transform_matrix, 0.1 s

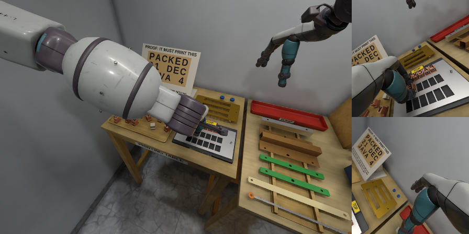R 685 -369 257, 0 0 -100, 100 0 0, 119, tips 21 -14 152, 30 130 154, 6 130 155. L 596 -114 52, 9 -7 -99, -93 35 -11, 5, tips 22 -40 153, 24 -75 155, 9 -56 79. Base. Head -3 46. Camera 243 -4 494, 70 -3 -72, -5 -100 0
right matrix: 0.000 1.000 0.001 0.685 1.000 0.000 0.000 -0.369 0.000 0.001 -1.000 0.257; gripper: 0.119; thumb: 0.021 -0.014 0.152; index: 0.030 0.130 0.154; middle: 0.006 0.130 0.155
left matrix: -0.354 -0.931 0.086 0.596 -0.934 0.348 -0.075 -0.114 0.040 -0.107 -0.993 0.052; gripper: 0.005; thumb: 0.022 -0.040 0.153; index: 0.024 -0.075 0.155; middle: 0.009 -0.056 0.079
base: 0.000 0.000 0.000
head: -0.050 0.800

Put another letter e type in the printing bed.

right thumb: 0.021 -0.013 0.152
left matrix: -0.353 -0.933 0.069 0.596 -0.935 0.349 -0.065 -0.114 0.037 -0.088 -0.995 0.050; gripper: 0.000; thumb: 0.023 -0.052 0.150; index: 0.026 -0.062 0.151
